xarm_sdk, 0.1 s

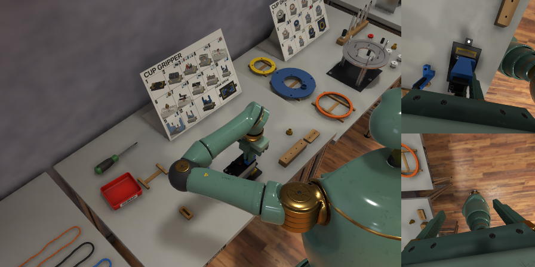R 330 -360 233, -1 0 -100, -77 -64 0, 110. L 397 235 123, 0 0 -100, -85 -53 0, 7. Base. Camera -325 598 1184, 62 -17 -76, -26 -97 0
right.set_servo_cartesian([329.9, -359.7, 232.7, 179.8, 0.3, -49.9])
right.set_gripper_position(850)
left.set_servo_cartesian([396.9, 234.5, 123.3, 179.7, -0.1, -58.1])
left.set_gripper_position(57)
base.move(0.0, 0.0, 0.0)

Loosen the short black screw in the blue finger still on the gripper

left.set_servo_cartesian([396.1, 233.8, 122.9, 179.7, 0.0, -32.1])
left.set_gripper_position(3)
base.move(0.0, 0.2, 0.0)
